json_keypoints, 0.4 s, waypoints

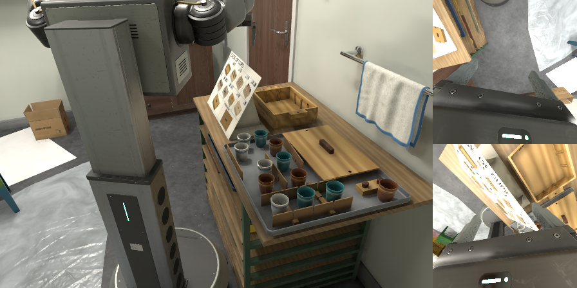R 544 -274 359, 0 0 -100, 0 -100 0, 110. L 545 256 410, 0 0 -100, 0 100 0, 110. Base. Camera -839 -493 718, 82 21 -53, 21 -98 -7
{"right": {"points": [544.6, -273.7, 479.2, 544.4, -208.9, 359.1, 544.4, -338.9, 359.3]}, "left": {"points": [545.6, 256.1, 530.2, 545.3, 321.0, 410.1, 545.4, 191.0, 410.3]}, "base": [0.0, 0.0, 0.000]}

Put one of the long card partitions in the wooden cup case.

{"right": {"points": [544.1, -276.0, 479.0, 544.1, -211.0, 359.0, 544.0, -341.0, 359.1]}, "left": {"points": [545.6, 253.3, 530.7, 545.5, 318.3, 410.7, 545.5, 188.3, 410.7]}, "base": [-0.3, 0.0, -0.153]}
